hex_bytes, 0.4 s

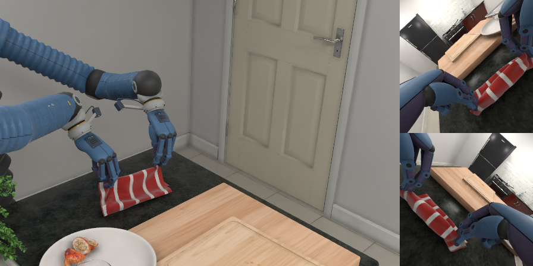R -230 787 1278, 11 99 6, 77 -5 -64, 0, tips 14 30 144, 23 43 142, 6 43 143, -9 36 58. L -102 787 1401, -6 99 -11, -61 5 79, 0, tips 15 -34 144, 24 -41 142, 6 -42 143, -10 -36 57. Camera 1777, 1 44 90, 100 -3 0

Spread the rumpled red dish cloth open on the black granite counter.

8035C79CB72B7F47E6FFF800800800800800800800800800800800800806A429C78D87E8813FFF800800800800800800800800800800800800
